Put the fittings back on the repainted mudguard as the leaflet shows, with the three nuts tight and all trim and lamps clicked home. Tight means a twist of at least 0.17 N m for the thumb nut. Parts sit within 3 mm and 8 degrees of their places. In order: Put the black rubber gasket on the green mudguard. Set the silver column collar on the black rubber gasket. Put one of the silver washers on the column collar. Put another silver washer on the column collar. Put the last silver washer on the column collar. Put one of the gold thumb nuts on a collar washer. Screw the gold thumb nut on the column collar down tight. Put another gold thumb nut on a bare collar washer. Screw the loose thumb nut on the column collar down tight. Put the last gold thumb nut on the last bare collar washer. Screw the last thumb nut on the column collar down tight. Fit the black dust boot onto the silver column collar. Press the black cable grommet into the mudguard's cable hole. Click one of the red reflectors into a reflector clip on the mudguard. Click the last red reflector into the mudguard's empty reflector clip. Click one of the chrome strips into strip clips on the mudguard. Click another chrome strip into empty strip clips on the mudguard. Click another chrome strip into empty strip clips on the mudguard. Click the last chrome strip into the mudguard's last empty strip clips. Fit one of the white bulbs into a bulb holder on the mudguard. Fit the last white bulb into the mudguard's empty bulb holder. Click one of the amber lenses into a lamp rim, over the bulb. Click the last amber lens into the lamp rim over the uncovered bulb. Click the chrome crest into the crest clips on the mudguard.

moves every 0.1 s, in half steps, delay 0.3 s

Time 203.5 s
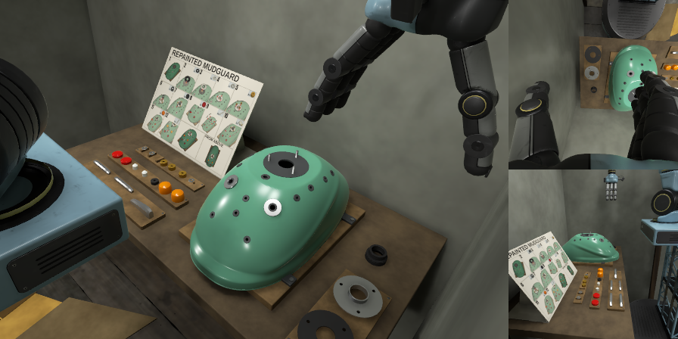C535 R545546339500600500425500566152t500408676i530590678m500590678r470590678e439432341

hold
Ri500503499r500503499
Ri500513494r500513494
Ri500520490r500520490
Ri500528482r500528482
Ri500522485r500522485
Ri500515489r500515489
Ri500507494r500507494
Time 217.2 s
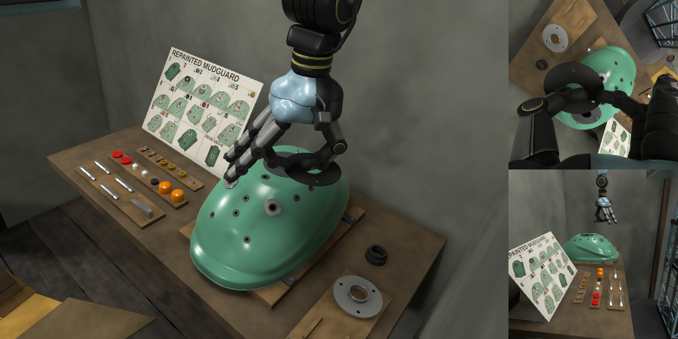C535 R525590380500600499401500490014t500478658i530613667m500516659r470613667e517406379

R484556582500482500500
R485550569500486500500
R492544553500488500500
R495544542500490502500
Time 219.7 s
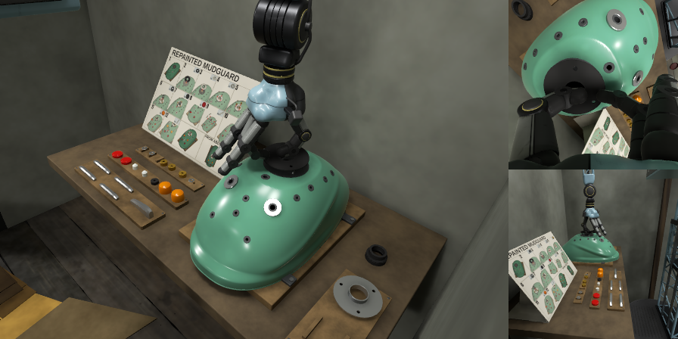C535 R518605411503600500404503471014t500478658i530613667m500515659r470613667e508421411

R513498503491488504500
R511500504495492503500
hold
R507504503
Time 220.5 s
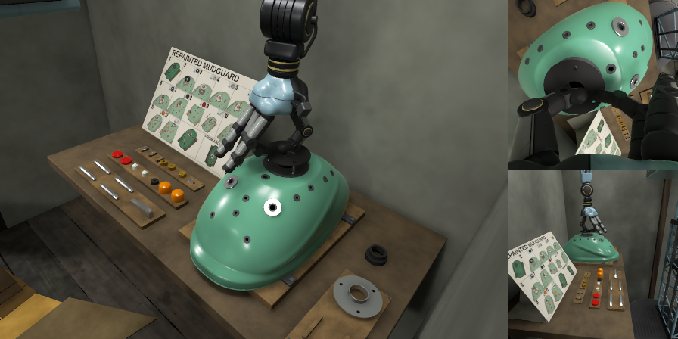C535 R519603411501600494407498463014t500478658i530613667m500515659r470613667e508419410

R508512500500498500500
R508514500
R507514503
R507512503
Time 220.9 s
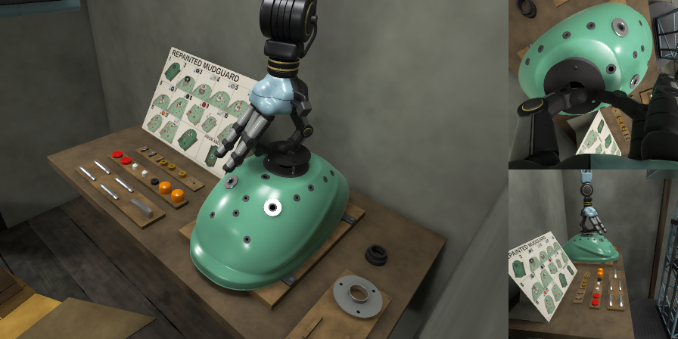C535 R519603411501600494407498463014t500478658i530613667m500515659r470613667e508420411

hold
hold
hold
R507504505
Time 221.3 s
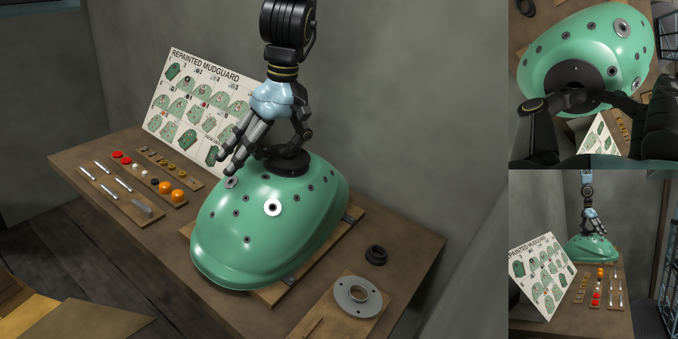C535 R519605410501600494408499462014t500478658i530613667m500515659r470613667e508421412

R508504506
R510506506
hold
R509506502498498502500
R506508501498496502500
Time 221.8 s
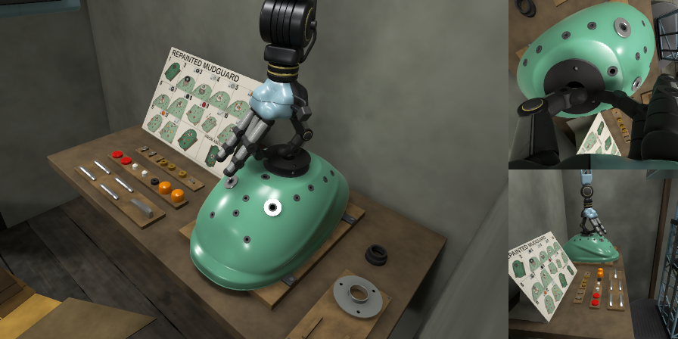C535 R519605411501600494408499462014t500478658i530613667m500515659r470613667e508421412

R507510503500502500500
R507510505500508500500
R507510505500504500500
R507510503500498502500
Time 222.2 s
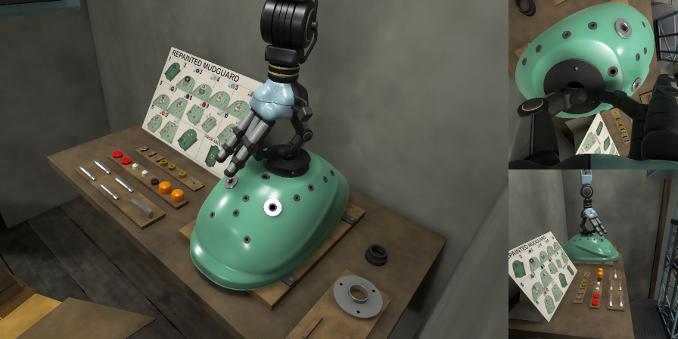C535 R519606411501600493408498461014t500478657i530613667m500516659r470613667e509422411

R507508503500496502500
Rt500502499m500498499
hold
hold
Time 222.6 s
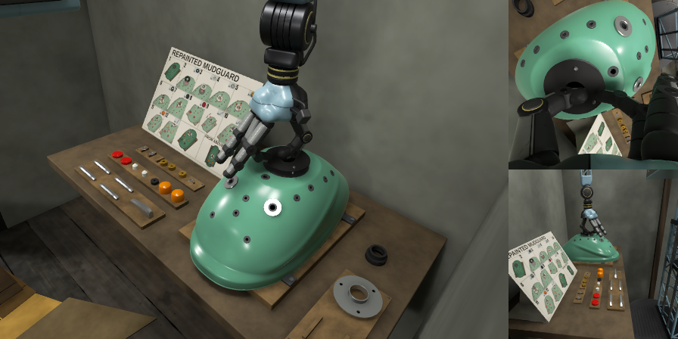C535 R519607411501600494407498462014t500478658i530613667m500516659r470613667e509423412

R507510503
R507516503
R507518503
R507514503
hold
